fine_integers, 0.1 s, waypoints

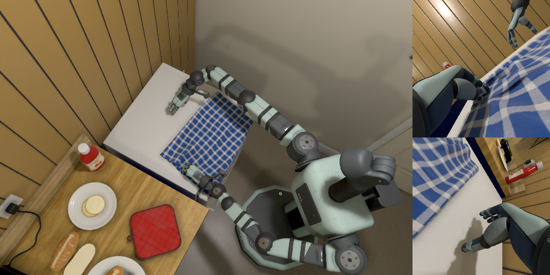R 472 -641 40, 11 -14 -98, 88 48 3, 74, tips 13 -3 105, 18 82 106, 4 84 105, -11 82 102. L 508 -345 15, 30 -62 -72, -54 51 -67, 0, tips 10 -41 103, 16 -39 104, 2 -40 106, -10 -36 101. Camera 609 90 1417, -15 -36 -92, -96 28 5
47174,-64123,4044,15195,25541,-937,7385,1283,-339,10474,1754,8233,10631,354,8380,10549,-1078,8219,10245,50817,-34463,1475,-10068,26700,-11410,0,972,-4066,10283,1602,-3940,10445,213,-4001,10556,-993,-3577,10059

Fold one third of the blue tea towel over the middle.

45106,-63151,4104,15863,25356,-669,6819,1282,-107,10459,1764,8235,10579,319,7975,10548,-1077,7974,10241,50799,-34416,1151,-10010,26810,-11382,0,1482,-5417,9673,1670,-3082,10045,442,-3312,10191,-1002,-3579,10093
